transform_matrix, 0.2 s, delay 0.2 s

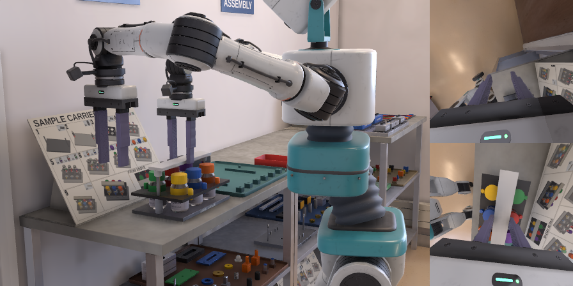R 442 -27 138, 1 1 -100, 97 -25 1, 43. L 493 290 197, 0 0 -100, 91 -41 0, 54. Base. Camera -61 1422 446, 27 -95 -17, -96 -27 -2
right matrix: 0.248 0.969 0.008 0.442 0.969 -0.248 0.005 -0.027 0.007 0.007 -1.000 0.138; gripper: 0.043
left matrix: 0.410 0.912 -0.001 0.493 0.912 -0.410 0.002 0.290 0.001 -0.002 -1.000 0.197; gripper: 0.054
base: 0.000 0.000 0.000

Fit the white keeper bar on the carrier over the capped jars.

right matrix: 0.246 0.969 -0.002 0.442 0.969 -0.246 0.000 -0.028 -0.001 -0.002 -1.000 0.133; gripper: 0.034
left matrix: 0.409 0.912 -0.002 0.493 0.912 -0.409 0.002 0.290 0.001 -0.002 -1.000 0.197
